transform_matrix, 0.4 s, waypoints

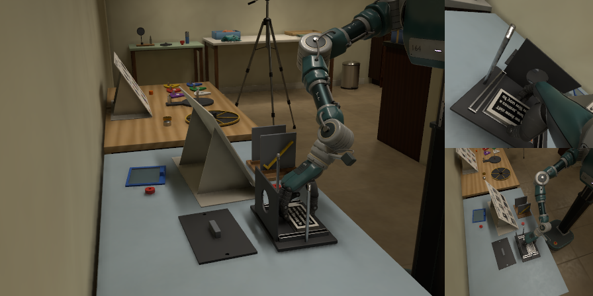R 598 104 30, 0 3 -100, 98 -19 -1, 53, tips 16 12 125, 23 80 126, 6 79 125, -10 43 56, -22 42 51. Base. Camera 1197 948 575, -39 -86 -33, -91 42 -2
matrix: 0.186 0.983 -0.001 0.598 0.982 -0.186 0.028 0.104 0.028 -0.006 -1.000 0.030; gripper: 0.053; thumb: 0.016 0.012 0.125; index: 0.023 0.080 0.126; middle: 0.006 0.079 0.125; ring: -0.010 0.043 0.056; little: -0.022 0.042 0.051
base: 0.000 0.000 0.000

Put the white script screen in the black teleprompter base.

matrix: 0.178 0.984 -0.003 0.597 0.984 -0.177 0.029 0.104 0.028 -0.008 -1.000 0.028; gripper: 0.057; thumb: 0.016 0.009 0.125; index: 0.022 0.082 0.126; middle: 0.006 0.082 0.125; little: -0.021 0.042 0.051
